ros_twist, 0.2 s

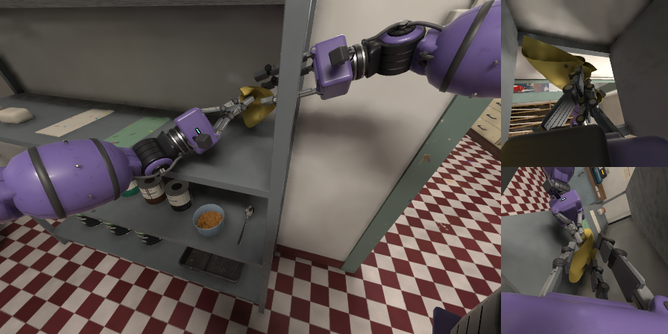R 587 -296 1097, 60 73 -34, 66 -20 72, 35. L 634 -250 1065, 8 -94 32, 37 33 87, 0. Camera 214 -42 1230, 68 -38 -62, -48 -87 0

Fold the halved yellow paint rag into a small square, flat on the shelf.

right_twist: {linear: {x: -0.042, y: -0.057, z: 0.026}, angular: {x: 0.00, y: 0.00, z: 0.00}}
right_gripper: {position: 0.040}
left_twist: {linear: {x: 0.000, y: 0.000, z: 0.000}, angular: {x: 0.04, y: -0.03, z: 0.00}}
left_gripper: {position: 0.000}
